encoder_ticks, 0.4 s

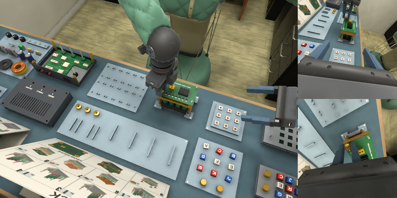R joints 132 5 -134 95 -43 58 160, 752 103 95, 0 1 -100, -98 20 0, 20. L joints 77 73 -71 101 148 -68 108, 727 373 137, 0 -91 -41, -100 0 0, 96. Torso joints 460. Base. Camera 1134 222 698, -47 -21 -86, -38 93 -1
3550,2108,528,3125,1560,2706,3870,20,2925,2880,1236,3195,3733,1269,3275,96,460,0,0,2048

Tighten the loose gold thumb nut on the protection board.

3556,2102,519,3124,1573,2701,3912,10,2925,2880,1236,3195,3733,1269,3275,96,460,0,0,2048
